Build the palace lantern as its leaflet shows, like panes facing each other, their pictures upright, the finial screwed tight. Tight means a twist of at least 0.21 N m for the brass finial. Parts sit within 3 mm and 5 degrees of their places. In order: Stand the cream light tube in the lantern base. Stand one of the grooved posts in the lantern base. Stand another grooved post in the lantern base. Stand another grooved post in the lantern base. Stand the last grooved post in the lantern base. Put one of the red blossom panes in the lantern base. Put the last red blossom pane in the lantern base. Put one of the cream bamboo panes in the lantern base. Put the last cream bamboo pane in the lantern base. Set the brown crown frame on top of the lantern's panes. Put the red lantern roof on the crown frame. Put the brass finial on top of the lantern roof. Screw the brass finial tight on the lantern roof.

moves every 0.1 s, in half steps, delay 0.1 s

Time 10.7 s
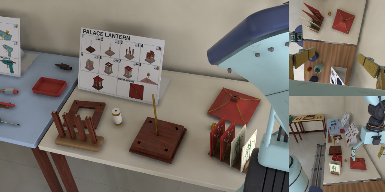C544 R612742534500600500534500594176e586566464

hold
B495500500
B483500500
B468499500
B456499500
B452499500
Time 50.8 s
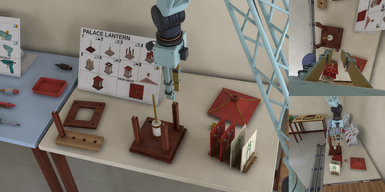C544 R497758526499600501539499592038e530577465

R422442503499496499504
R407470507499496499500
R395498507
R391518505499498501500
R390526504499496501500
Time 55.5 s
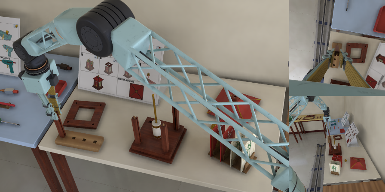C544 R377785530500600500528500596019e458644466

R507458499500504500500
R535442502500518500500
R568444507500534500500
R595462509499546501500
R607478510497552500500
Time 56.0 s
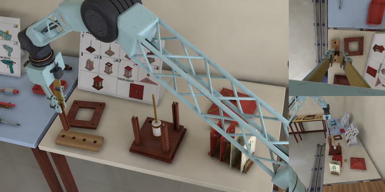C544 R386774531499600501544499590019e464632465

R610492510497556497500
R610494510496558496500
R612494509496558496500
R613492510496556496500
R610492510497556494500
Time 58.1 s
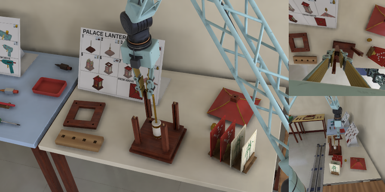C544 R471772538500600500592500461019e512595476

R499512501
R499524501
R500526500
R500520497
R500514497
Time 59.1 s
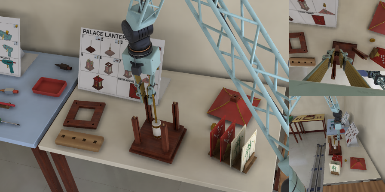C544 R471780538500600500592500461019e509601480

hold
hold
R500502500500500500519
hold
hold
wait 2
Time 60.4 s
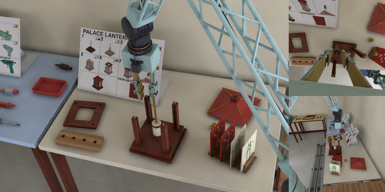C544 R471775538500600500592500460038e511597477

R561444466499510499500
R587476458499512499486
R594494453499510499500
R596504452499510499500
R596512452497510497500
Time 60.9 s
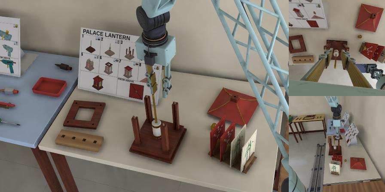C544 R488763529499600501588502453036e523583469

R596516452497508497500
R591518453497508497500
R588522453497508497500
R587522455497508497500
R590520452497508497500
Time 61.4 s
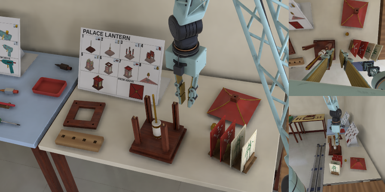C544 R512767517498600501584502446024e536577468

R591522451497508497500
R587530455497508497500
R574540462499508496500
R551544473499506496500
R524542488
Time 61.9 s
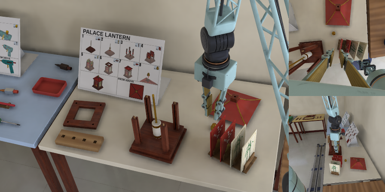C544 R535774506498600501580502440024e547577472

R507530499
hold
R500502500
hold
hold
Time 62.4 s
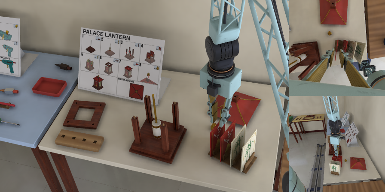C544 R538780504500600500579500439024e547581477

R501512499
R503522500
R501536504
R500538503
R501532501500498500500
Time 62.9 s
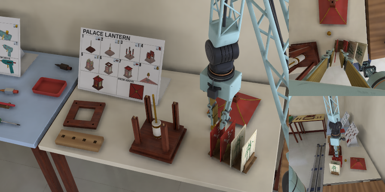C544 R539785504500600500579500439024e546585481

R501522501
R503510500
hold
R500500500
R500500500500500500476
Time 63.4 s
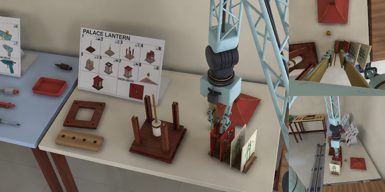C544 R539790505500600500580500440024e545589486

hold
R500500500
hold
hold
hold
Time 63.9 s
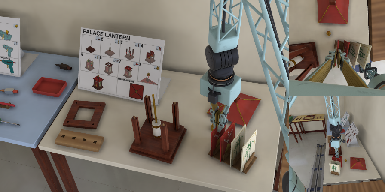C544 R539790505500600500580500440003e545589485

hold
hold
R501480499
R503456500500502500500
R503426500500506500500
R499410504500512500500
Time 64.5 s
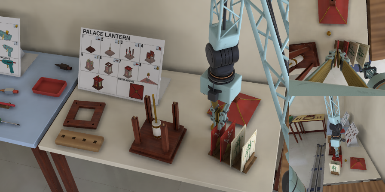C544 R539786505500600500579500439002e546585482

R477410519499528499500
R451422536497544500500
R430438546497550500500
R419448540500548500500
R412454527501548501500
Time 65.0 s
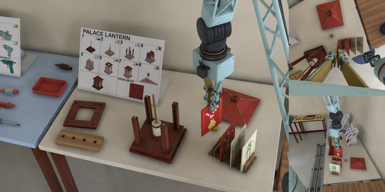C544 R531764511501600499559499419002e546572466

R408456514501550501500
R407454501500548503500
R405452491500546503500
R408454483500546503500
R407456479500546503500
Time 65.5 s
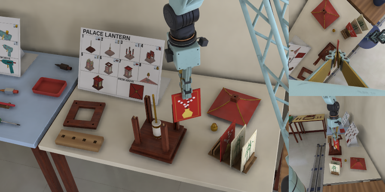C544 R507752513502600500518500402002e536568456

R406454477499546504500
R404450476499546504500
R406452477499544504500
R413460482500540503500
R437482489499530504500
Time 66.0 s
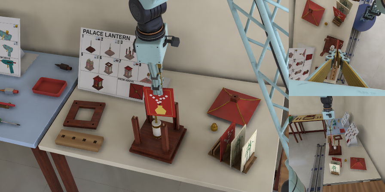C544 R483739507501600501475501403002e527565444

R465504495499516504500
R486514500499506504500
R497510500
hold
R501500501500500500500
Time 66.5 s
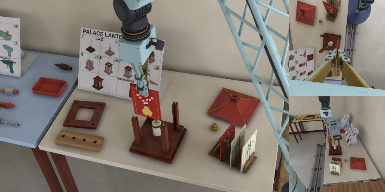C544 R473738505500600500461500408002e523566443

hold
hold
R501514499
R500526497
R499528499
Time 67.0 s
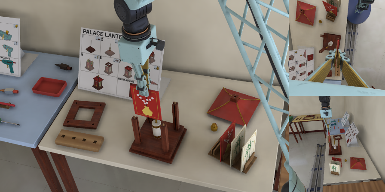C544 R474739505500600500461500408002e522566444

R500520497
R500514497
R500516500
R500516500
R501516501
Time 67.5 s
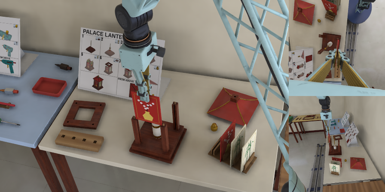C544 R473745505500600500461500408002e520569446

hold
hold
hold
R500500500
R500504500
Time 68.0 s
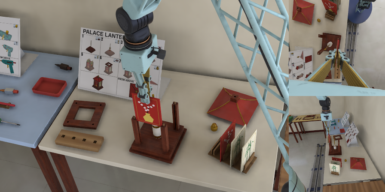C544 R474747505500600500461500408002e519570447

R497518500
R499538501
R499556501
R503568500
R503574497
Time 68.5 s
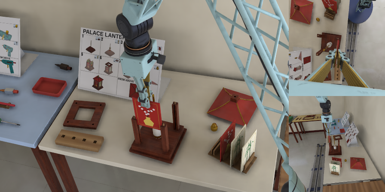C544 R473754505501600499461500408002e516574452

R504576496
R500574497
R499570501
R499560501
R501546499
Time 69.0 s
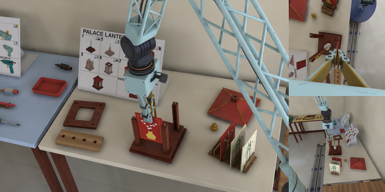C544 R474774505501600500461500408002e508585462

R501532499
R500522500
R500512500
hold
hold
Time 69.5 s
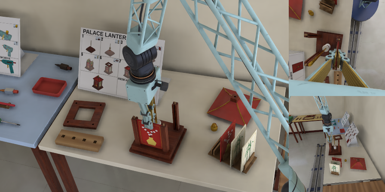C544 R473782505500600500461500408002e505590466

R501506499500500500514
R501506499500500500510
hold
hold
R501486501
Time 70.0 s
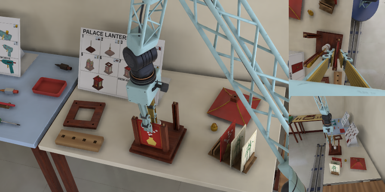C544 R474782505500600500461500408017e505591466

R503468503
R504438501500494500500
R504412499500482500500
R517412483499468499500
R540438461499452499500
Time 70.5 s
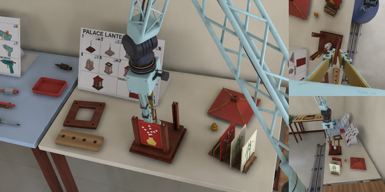C544 R475768505499600501469500405016e510582460

R566472450499446499508
R588500453499448499500
R601516466499452499500
R604522480497454497500
R605522488497454497500
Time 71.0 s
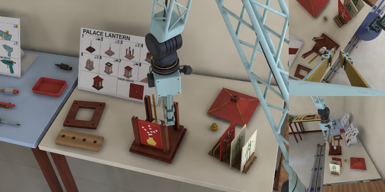C544 R496764495499600501515501401024e522572453

R606524495497456497500
R606524500497456497500
R605524507499456496500
R604526513500458497500
R606528517500458497500
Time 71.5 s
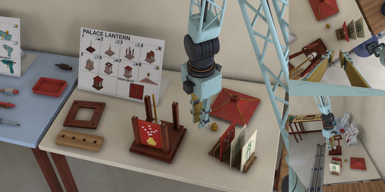C544 R523770495498600500554501416024e537572462

R604530516501458496500
R599528513501460496500
R576528507501470496500
R544530505501482496500
R514524500
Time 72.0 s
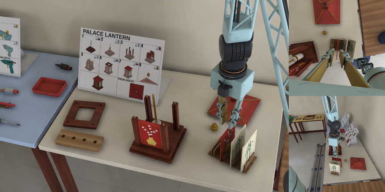C544 R547778498498600500578501437024e553577474

R503512500
hold
R499500501499500499500
hold
hold
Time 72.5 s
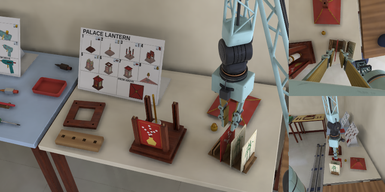C544 R548780498500600500580500439024e553579477

hold
R500512500
R503524500
R500536500
R496538499
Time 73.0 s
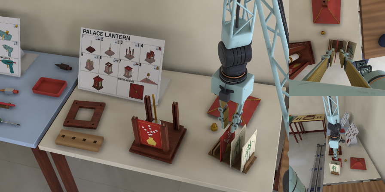C544 R548783498500600499580500439024e553582480

R496534499
R500524500
R501512501
hold
hold
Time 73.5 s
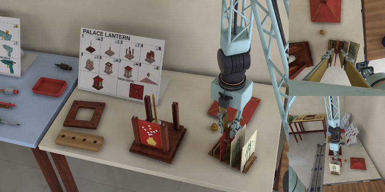C544 R548790498500600499580500439024e551588486

R500500497500502500476
hold
R500500500
hold
hold
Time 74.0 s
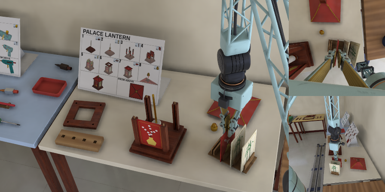C544 R548790498500600500579500439003e551588486

hold
hold
hold
R500478500
R497454500500498500500
R497424500500492500500
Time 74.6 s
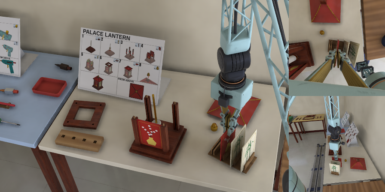C544 R548787498500600500579500439002e551587485

R496406501500484500500
R490394504500468500500
R481394510500452500500
R466404519497440500500
R451412528497438500500
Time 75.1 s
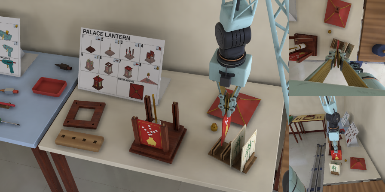C544 R544761500500600501593501464002e555568462

R436424540497438500500
R426432547500438500500
R420448550499442501500
R417460547500446503500
R413468551501446504500
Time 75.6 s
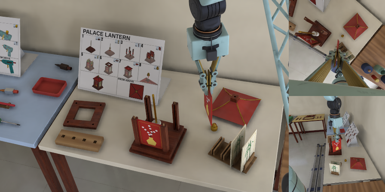C544 R526743510501600499598499518002e550561449

R410468551501446504500
R407468554500448503500
R407468556500448503500
R407472554501444504500
R410478551501442504500
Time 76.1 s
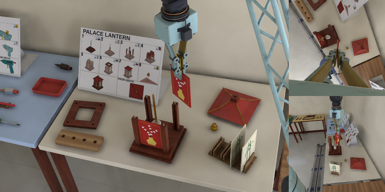C544 R503734524502600499578500562002e540564451

R416490548501440504500
R427508543501440504500
R454528525501458504500
R483536505504480504500
R499528499504494504500
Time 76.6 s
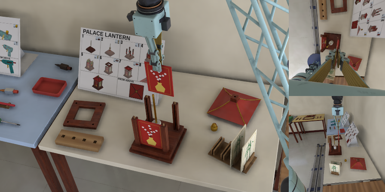C544 R485735533501600498542501591002e529572458

R501514499
hold
hold
hold
R499512499500498500500
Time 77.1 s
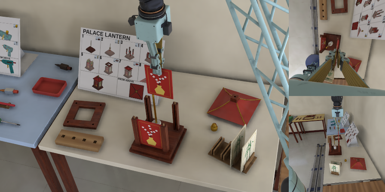C544 R485738533500600500540500591002e529573459

R499524499
R499528499
R500520500
R501514499
R501514499
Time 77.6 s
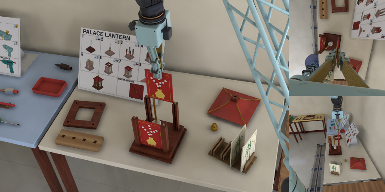C544 R485743533500600500540500592002e527575461

R500516500
R500514500
R500510500
hold
hold
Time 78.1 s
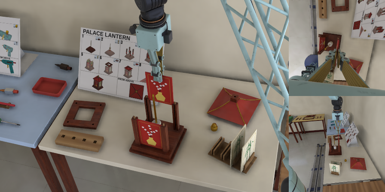C544 R485747532500600500540501592002e526577463

hold
R500516500
R500536500
R500558500
R500566497
R500572497
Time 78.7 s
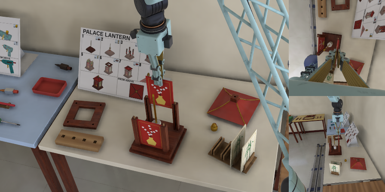C544 R485754532500600499540501592002e524580466

R500574500
R499574501
R499572501
R499560501
R501548501
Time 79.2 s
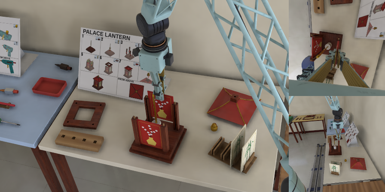C544 R485773532500600499540501592002e518591476

R501536501
R500524500
R500510500
hold
R500504500
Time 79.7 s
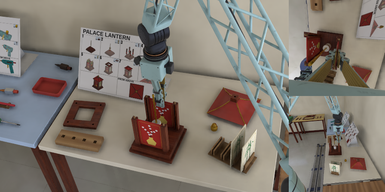C544 R485781533500600499540501592002e516596480

hold
R500504500500500500514
R500504500500500500510
hold
hold
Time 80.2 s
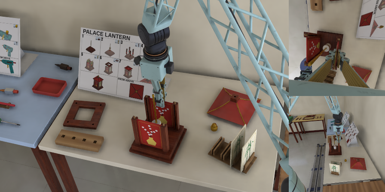C544 R485782533500600499540501592008e516596480

hold
hold
R500496500
R500478500
R503456500500496500500
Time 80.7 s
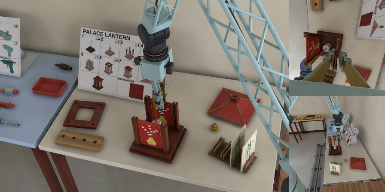C544 R485781533500600499540501592016e516597480

R517432497500484500500
R536424491500472500500
R570444483500462500500
R597474476500454500508
R605496471497454500500
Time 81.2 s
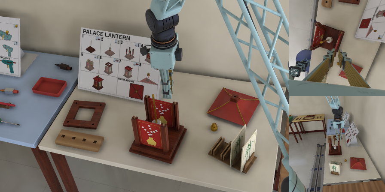C544 R496766530499600501517499598016e525584472

R601502466499456499500
R602502462497456497500
R608502454499456496500
R604502444499456496500
R594506436499456496500
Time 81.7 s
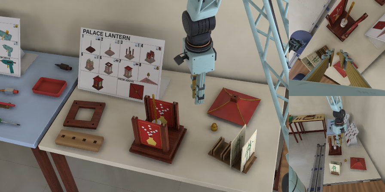C544 R524766520498600501476499597024e541577470

R586508431497458497500
R583510425497458497500
R579512418499456496500
R573520418499454496500
R563536427497454497500
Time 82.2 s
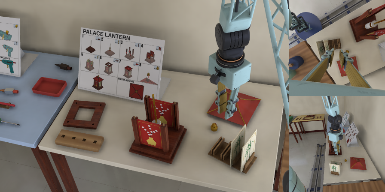C544 R546769501498600501439498579024e555571467

R552550441496456496500
R529552467496472496500
R509542489497488497500
R500522500
hold
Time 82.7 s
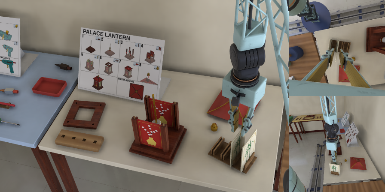C544 R556780491500600500420500560024e559578476

R500500500
hold
hold
R501508499
R503520500
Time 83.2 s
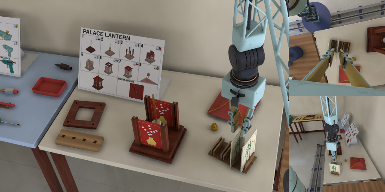C544 R556780491500600500420500561024e558579477

R503534503
R504538504
R503532503500500500500
R501522501
R500512500
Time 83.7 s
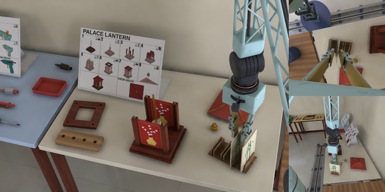C544 R556789491500600499420501561024e558586485

hold
hold
R500498500500500500476
hold
hold
